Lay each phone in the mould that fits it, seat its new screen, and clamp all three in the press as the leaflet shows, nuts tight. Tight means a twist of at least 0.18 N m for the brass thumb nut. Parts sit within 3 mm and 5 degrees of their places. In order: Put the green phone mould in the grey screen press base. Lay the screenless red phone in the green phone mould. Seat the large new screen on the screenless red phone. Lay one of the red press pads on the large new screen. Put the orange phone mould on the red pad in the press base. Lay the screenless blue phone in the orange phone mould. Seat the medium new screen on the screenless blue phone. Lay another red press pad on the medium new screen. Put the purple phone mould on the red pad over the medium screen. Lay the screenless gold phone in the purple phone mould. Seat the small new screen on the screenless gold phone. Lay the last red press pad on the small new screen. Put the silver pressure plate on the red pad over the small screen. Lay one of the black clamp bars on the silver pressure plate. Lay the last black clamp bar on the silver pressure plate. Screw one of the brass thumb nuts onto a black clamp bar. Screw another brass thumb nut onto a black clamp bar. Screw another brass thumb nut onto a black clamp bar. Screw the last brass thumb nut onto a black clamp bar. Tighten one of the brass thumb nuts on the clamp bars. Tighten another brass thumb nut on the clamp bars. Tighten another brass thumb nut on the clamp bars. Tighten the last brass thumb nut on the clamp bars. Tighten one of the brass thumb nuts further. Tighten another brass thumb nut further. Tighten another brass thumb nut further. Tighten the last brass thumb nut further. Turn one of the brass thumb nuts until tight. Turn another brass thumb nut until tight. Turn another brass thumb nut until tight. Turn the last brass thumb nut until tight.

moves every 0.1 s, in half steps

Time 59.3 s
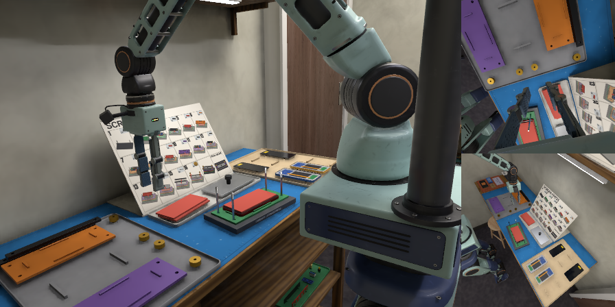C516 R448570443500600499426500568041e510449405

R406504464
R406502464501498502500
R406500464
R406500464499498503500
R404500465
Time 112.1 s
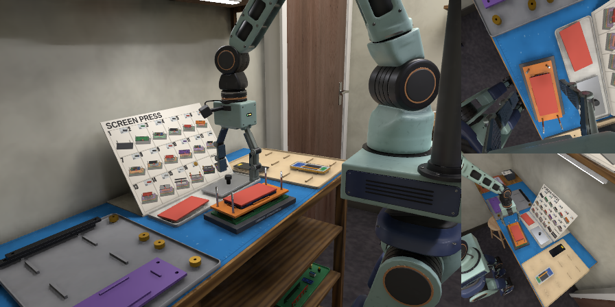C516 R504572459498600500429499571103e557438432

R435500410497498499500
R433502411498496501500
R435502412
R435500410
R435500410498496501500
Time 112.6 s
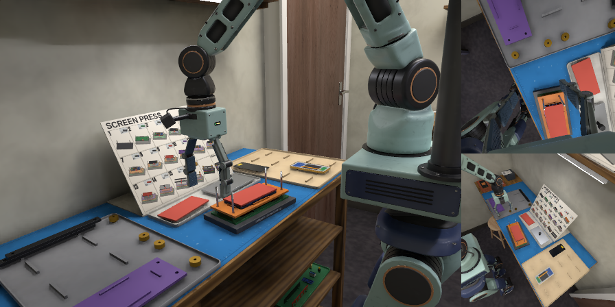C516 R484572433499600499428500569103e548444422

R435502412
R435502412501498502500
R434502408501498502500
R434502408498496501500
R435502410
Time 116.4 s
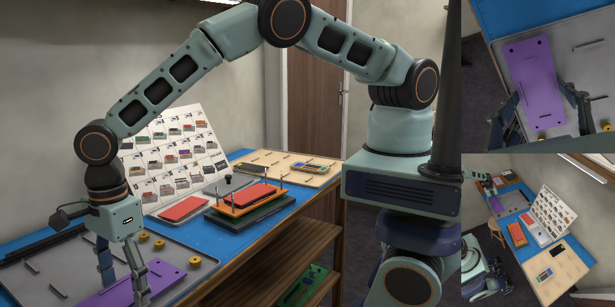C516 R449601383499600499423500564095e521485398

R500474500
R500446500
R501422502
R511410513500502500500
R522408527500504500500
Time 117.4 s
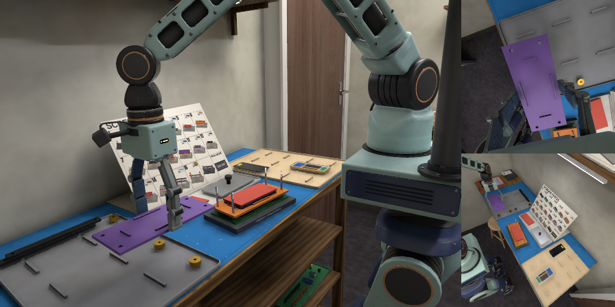C516 R466572402498600498426500567095e537456408

R565496581502504499500
R565496586
R565496586501502497500
R565498586501502497500
R565498584
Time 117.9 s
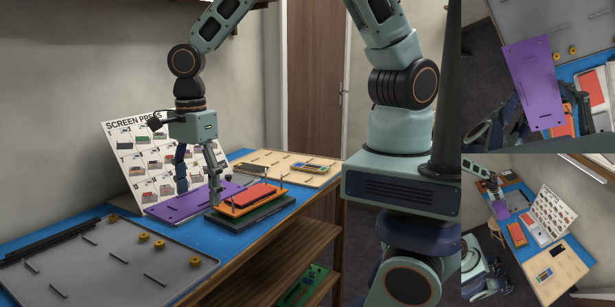C516 R483572425498600499427500569095e548445418

R567498585502502499500
R568496582500504500500
R567496580
R567496580501502497500
R567498580501502497500
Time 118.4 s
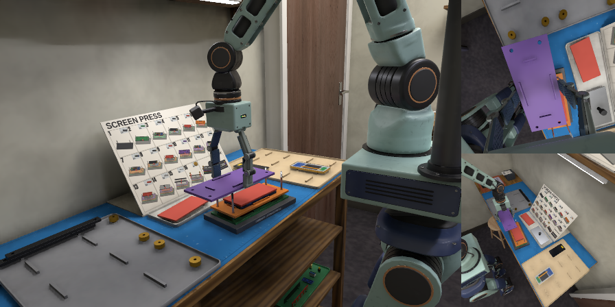C516 R502571448498600498429500570095e558437429

R567498580502504499500
R568500582
R565502581501502497500
R558508576501502497500
R548516565
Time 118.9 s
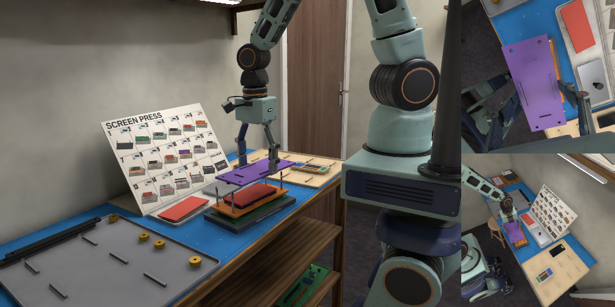C516 R519572469499600499430500572095e565434438

R530518543502502499500
R514518520
R503512505
R501508502
hold
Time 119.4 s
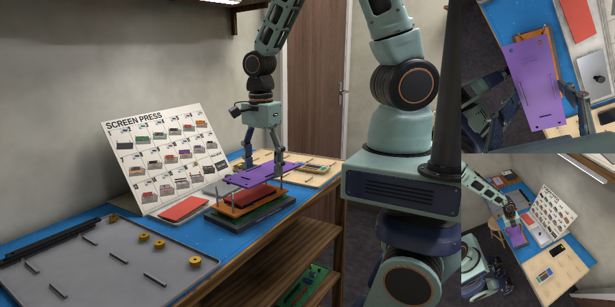C516 R522576473499600499431500572095e562435440

hold
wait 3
R492500497
R481500494
R469500491
R462500492498500501500
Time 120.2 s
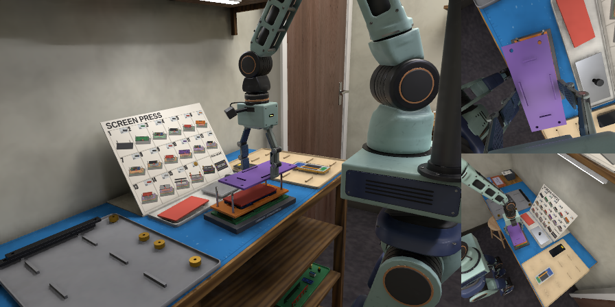C516 R518576472499600499431500572095e560436439

R468500494
R476500496
R487500497
hold
hold
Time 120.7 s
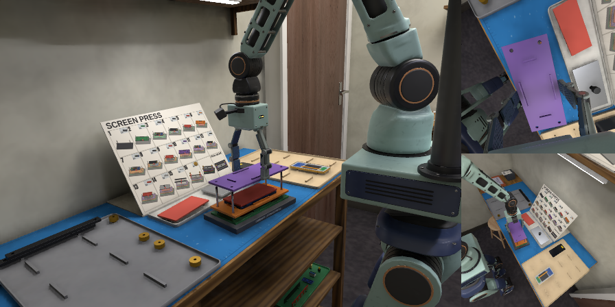C516 R513576471499600499431500572095e557438439

hold
R500500500
R498502501
R498504501
R500506500
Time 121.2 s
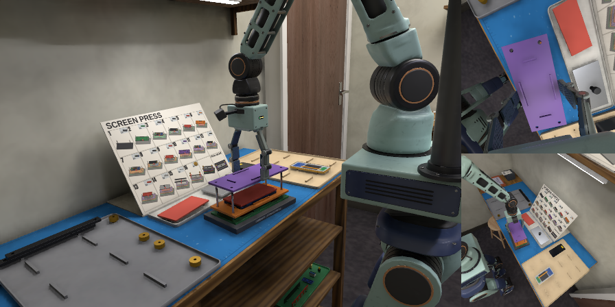C516 R512577471499600498431500572095e556438439

R500508500
R502510499
R502508499
R501508497
R499506498
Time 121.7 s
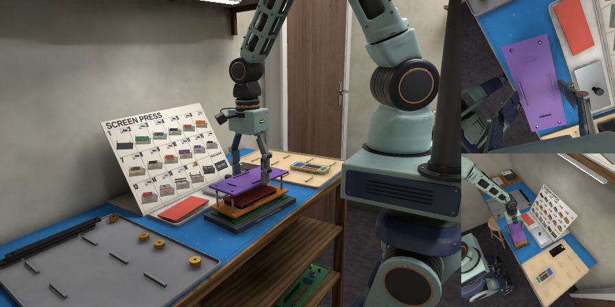C516 R513580471499600498431500572095e554439440

hold
hold
hold
R500506500
R500516500
R500528500
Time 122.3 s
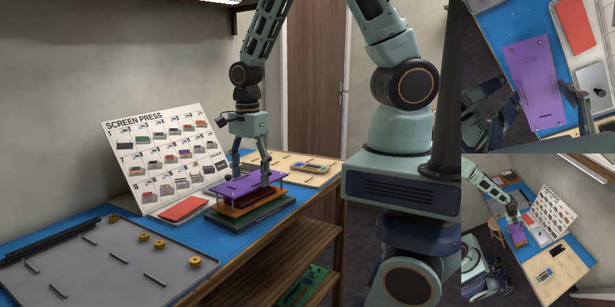C516 R513582471499600499431500572095e553440440

R500536500
R500530500
R500518500
R500512500
R500508500
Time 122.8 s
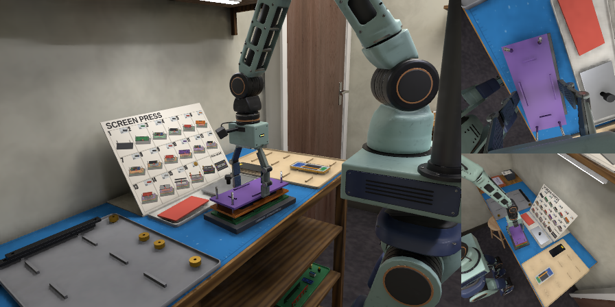C516 R513589471499600498431500572095e547443442

hold
hold
hold
R500500500500500500514
R500500500500500500509
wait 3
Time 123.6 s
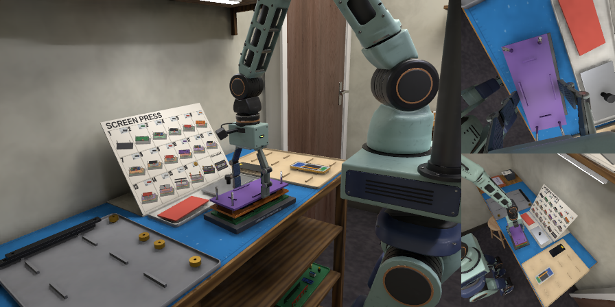C516 R513589471499600499431500572097e546443442

hold
hold
hold
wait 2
R500486500
R501470502500498500470
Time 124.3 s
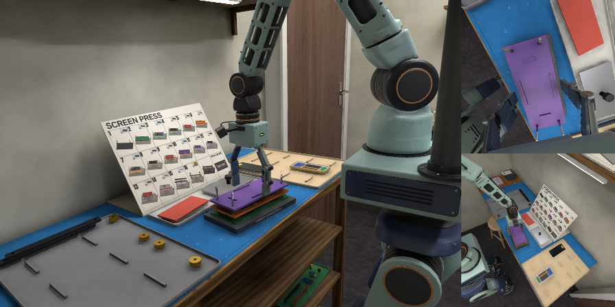C516 R512587471499600499431500572105e547443442

R504448504500486500500
R510434511500474500500
R520436526500466500500
R530450538500462500500
R542470557502462499500
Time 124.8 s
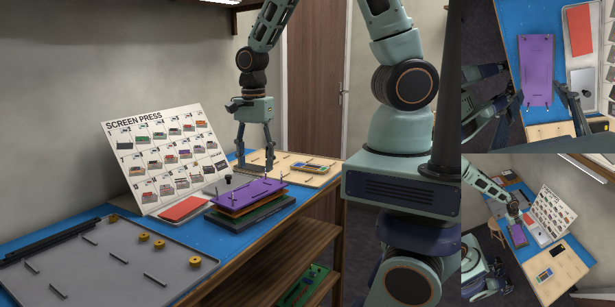C516 R516573477498600498416499554075e562436442

R554486571501462497500
R559494582499462498500
R563498585500462500500
R563498585502462499500
R561498581502462499500
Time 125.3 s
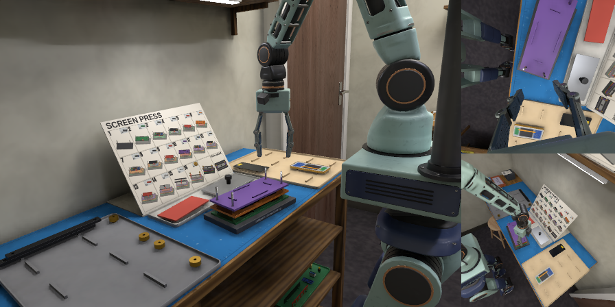C516 R533571501499600498401499517075e567435451

R565500584502462499500
R565500586501462497500
R566498588501462497500
R564498587502462499500
R564500587502462499500
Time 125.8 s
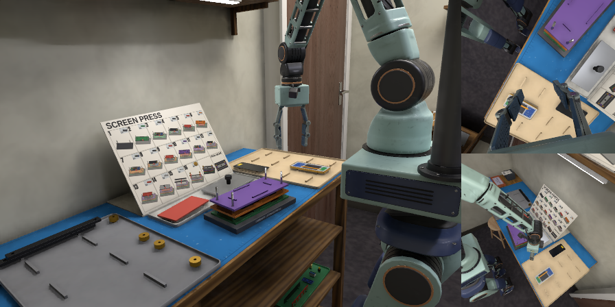C516 R550570524500600498402500481075e570437463

R563500585502460499500
R559502582502462499500
R558508580502462499500
R552518572500462500500
R545530563500462500500e504530556
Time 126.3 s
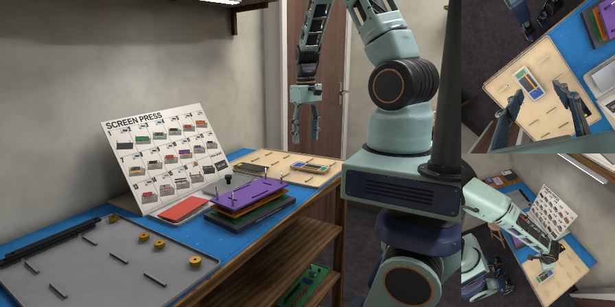C516 R565573545501600497415499448075e573442478

R533546548502462499500
R524560535502462499500
R515572521503464501500
R508578512503468501500
R502560504503480501500
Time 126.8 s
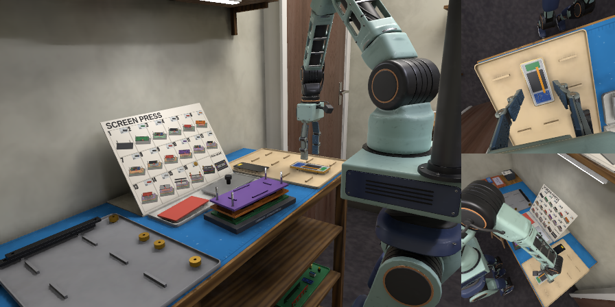C516 R569591552501600498436499423075e574452493

R497534499502492499500
R499518498
R499510498
hold
hold
R500500500
